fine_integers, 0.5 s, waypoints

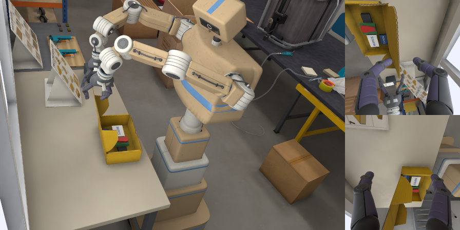R 476 -231 1007, 0 18 -98, -100 4 1, 126, tips 0 -75 146, 0 74 146. L 540 13 1123, 15 -27 -95, 99 0 15, 47, tips 0 32 146, 0 -31 146. Base. Camera 772 1043 1942, -41 -67 -62, -91 36 21
47650,-23128,100746,-20812,21785,1942,12610,0,-7453,14613,0,7425,14646,53989,1278,112262,20305,19819,-1224,4710,0,3229,14625,0,-3141,14645,0,0,0

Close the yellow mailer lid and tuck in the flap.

47571,-22938,100746,-20813,21785,1938,12579,0,-7443,14618,0,7441,14659,52941,1423,108103,20264,19819,-1443,4730,0,3266,14643,0,-3178,14651,2,1,0
